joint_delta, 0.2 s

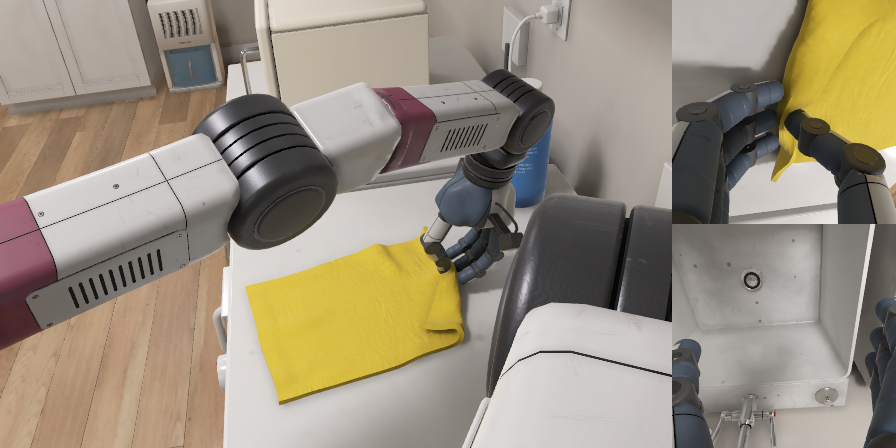R joints 145 3 55 86 142 72 149, 507 22 547, 0 0 -100, 0 100 0, 126, tips 0 -75 145, 23 74 147, 0 74 147, -23 74 147. L joints 105 24 -27 25 12 -81 -24, 604 586 339, -23 12 -96, -97 -15 22, 4, tips 0 10 145, 23 -10 146, 0 -12 147, -23 -10 146. Torso joints 186. Camera 430 -74 901, 3 81 -58, 99 -11 -9

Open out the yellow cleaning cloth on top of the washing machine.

L496496501498500526506498t500499500i500500500m500502500r500500500
